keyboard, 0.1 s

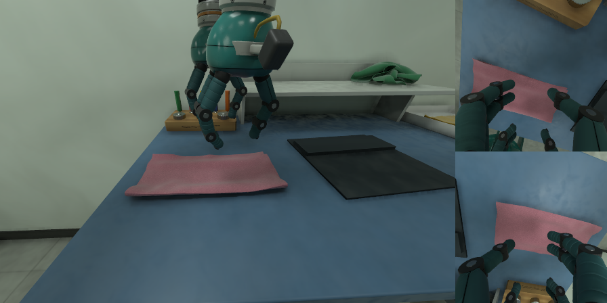R 14 105 229, -5 100 6, -94 -2 -35, 52, tips 0 -35 145, 12 34 147, -12 34 147. L -23 103 329, -1 100 -7, 94 3 35, 52, tips 0 35 145, 12 -34 147, -12 -34 146. Base. Head 0 32. Camera 1055, 0 52 85, 100 0 0

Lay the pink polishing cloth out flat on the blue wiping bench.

B -3 12 -1.2
